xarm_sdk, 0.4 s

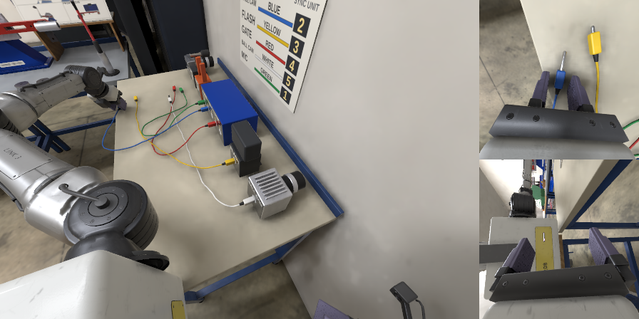R 306 -10 881, -60 78 -19, 34 4 -94, 94. L -67 876 820, 16 38 -91, 93 -38 0, 34. Base. Head 69 52. Camera 187 70 1271, 22 58 -78, 93 -36 0
right.set_servo_cartesian([306.3, -10.4, 881.0, -101.3, -16.9, 41.0])
right.set_gripper_position(850)
left.set_servo_cartesian([-66.7, 875.5, 819.9, 179.8, -24.0, 67.9])
left.set_gripper_position(304)
base.move(0.0, 0.0, 0.0)
head.move(68.8, 51.6)

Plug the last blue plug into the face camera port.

right.set_servo_cartesian([306.3, -10.4, 880.7, -101.3, -16.9, 41.0])
left.set_servo_cartesian([-66.7, 875.4, 819.6, 179.9, -24.1, 67.8])
left.set_gripper_position(0)
head.move(68.7, 51.6)
